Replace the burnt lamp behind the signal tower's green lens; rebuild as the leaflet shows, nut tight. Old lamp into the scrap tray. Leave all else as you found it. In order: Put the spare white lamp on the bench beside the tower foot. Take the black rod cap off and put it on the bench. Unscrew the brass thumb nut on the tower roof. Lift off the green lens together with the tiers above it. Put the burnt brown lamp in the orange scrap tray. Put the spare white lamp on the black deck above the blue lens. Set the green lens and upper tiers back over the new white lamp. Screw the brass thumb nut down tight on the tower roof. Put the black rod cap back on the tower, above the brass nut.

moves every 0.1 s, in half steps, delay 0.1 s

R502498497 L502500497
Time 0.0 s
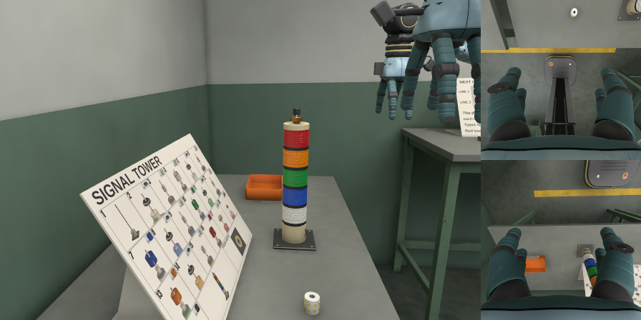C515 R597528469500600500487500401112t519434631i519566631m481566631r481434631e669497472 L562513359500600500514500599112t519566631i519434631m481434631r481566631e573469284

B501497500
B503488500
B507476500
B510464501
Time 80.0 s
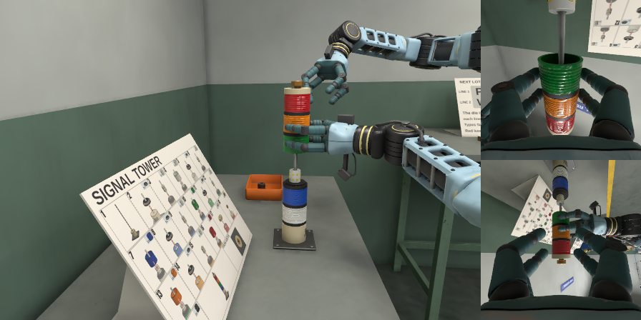C515 R549516468457567439582499442042t518471631i519529631m481529631r481471631e645490524 L531538440419500559441500419052t519533631i519465631m481466631r481534631e586543332

L503548499
L501546498
L501548498
L502546497
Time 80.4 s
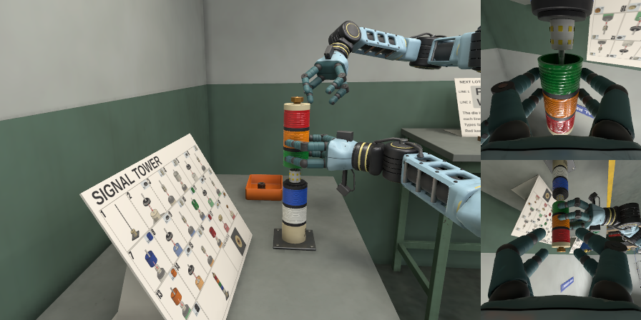C515 R549516468457567439582499442042t518471631i519529631m481529631r481471631e645490524 L531547440419500559441500419052t519533631i519465631m481466631r481534631e588544332

L502542497
L502534497
L499526497
L501520498
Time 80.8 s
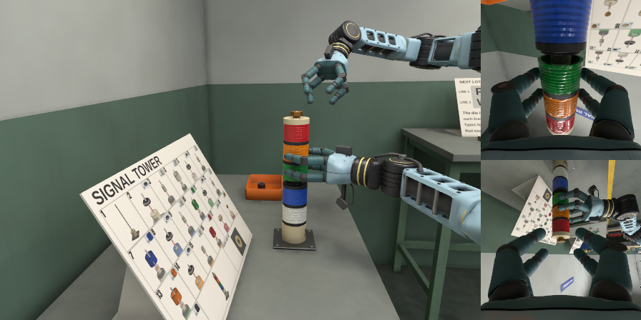C515 R549516468457567439582499442042t518471631i519529631m481529631r481471631e645490524 L531554440419500559441500419052t519533631i519465631m481466631r481534631e590546333

L501518498
hold
hold
hold
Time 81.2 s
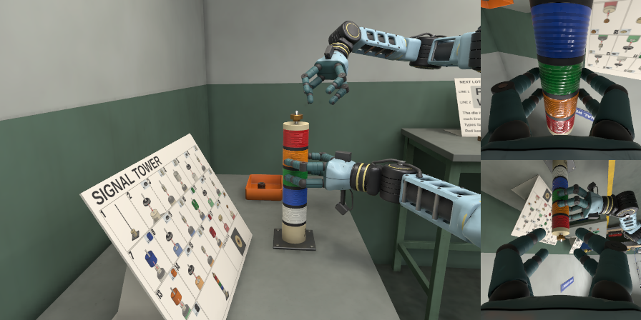C515 R549516468457567439582499443042t518471631i519529631m481529631r481471631e645490524 L531556440419500559441500419052t519533631i519465631m481466631r481534631e591547333

hold
hold
hold
hold
L501498498
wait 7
R494492487508494502500 L502500497t500489498i501518496m501518497r501481496
R485486475519486504500t500509498i500486497m500486497r500514497 L502502497t500497499i500505499m500505499r500495499
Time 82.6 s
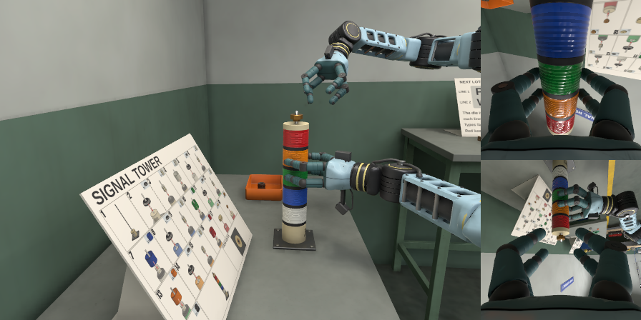C515 R549516467458567439582500443042t518471631i519529631m481529631r481471631e644490524 L531556440419500559441500419052t519533631i519465631m481466631r481534631e591547333

R472476453532474505500t500502500i500498500m500498500r500502500 Lt500501500i500499500m500499500r500501500
R460468437544462507500t500513497i500480494m500480494r500520494 Lt500503500i500497500m500497500r500503500
R452462421555448509500t500497501i500505501m500505501r500495501 Lt500505500i500495500m500495500r500505500
R450460411565436508500r500494502 Lt500513500i500488500m500488500r500512500
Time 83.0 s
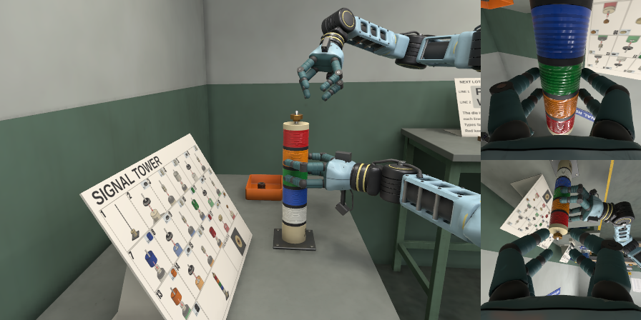C515 R543512459467579448592514463021t518480629i519517628m481516628r481484628e627488521 L531556440419500559441500419058t519537631i519462631m481463631r481537631e591547333

R454466408567426505500t500493502m500511503e341450418 Lt500510500i500491500m500490500r500510500
R461476412568420503500e354442401 L505498496i500494500m500494500r500506500
R469492419564418498500i500502501e376446392 L516498489t500501500i500499500r500502500
R476508430561418494500e393456386 L531498479
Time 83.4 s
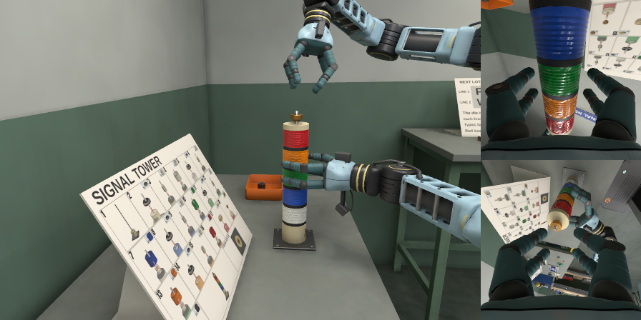C515 R535508445485594471597520514038t518473631i519527631m481527631r481473631e602480506 L531556439419500559441500419076t519546631i519454631m481454631r481546631e591547333

R484528444554422490500 L552498463
R490546457548430489500 L570498448
R496560472534450490500 L584498440
R500566484522470494500 L590498437
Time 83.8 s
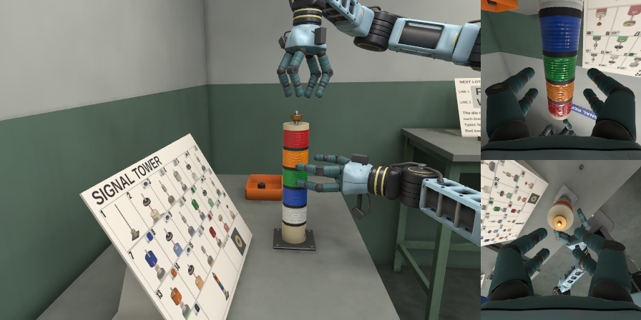C515 R533515437499600496583504556038t518473631i519527631m481527631r481473631e589477490 L542556432419500559441500419076t519546631i519454631m481454631r481546631e595548324

R501562494511486497500 L590498437
R503552499 L586500441e535496440
R502534501 L568498452
R502516501 L551498465
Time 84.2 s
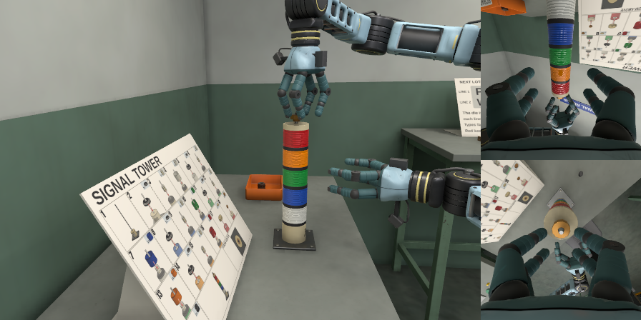C515 R533524437500600500579500561038t518473631i519527631m481527631r481473631e588480489 L556556422419501559441500419076t519546631i519454631m481454631r481546631e602548313

L528500479
hold
hold
hold
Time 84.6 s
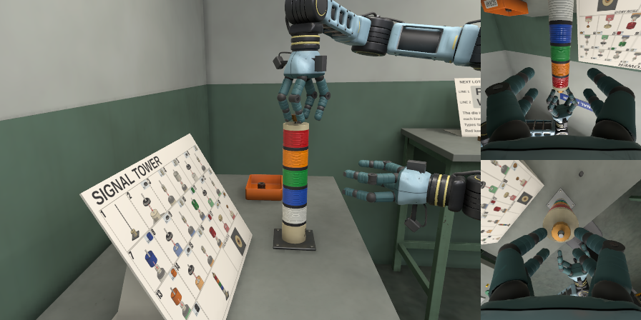C515 R533525437500600500579500561038t518473631i519527631m481527631r481473631e588481489 L559556419419500559441500419076t519546631i519454631m481454631r481546631e604548311

hold
L503498499
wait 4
R502500501 L502500501
hold
hold
hold
R503498499t500505500i500495500m500495500r500505500
hold
R503496499t500505500i500495500m500495500r500506500
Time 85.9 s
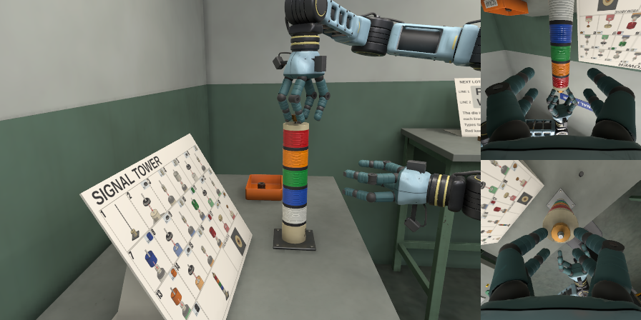C515 R533525437500600500579500561032t518476631i519524631m481524631r481476631e588481489 L559556419419500559441500419076t519546631i519454631m481454631r481546631e604548311

Rt500505500i500495500m500495500r500506500
Rt500501500i500499500m500499500r500501500
Rt500511496i500482494m500483494r500517494
Rt500525488i500463479m500464480r500536479
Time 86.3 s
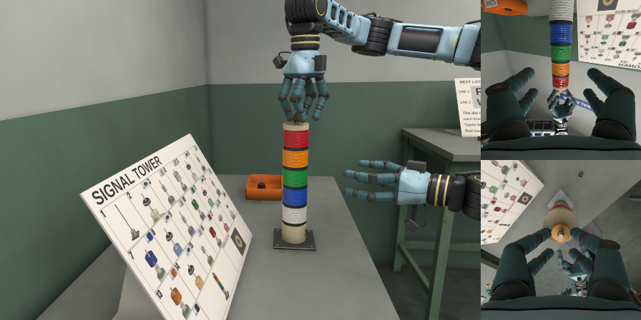C515 R533525437500600500579500561024t518480631i519520631m481519630r481482631e588481489 L559556419419500559441500419076t519546631i519454631m481454631r481546631e604548311

Rt500535478i500451461m500453462r500547461
Rt500532481i500454465m500468474r500532473
Rt500530484i500457470m500473480r500527480
R503498499500508500500t500527487i500459473m500475483r500525483
R497498498500550500500t500526488i500460475m500476485r500523485e499496495
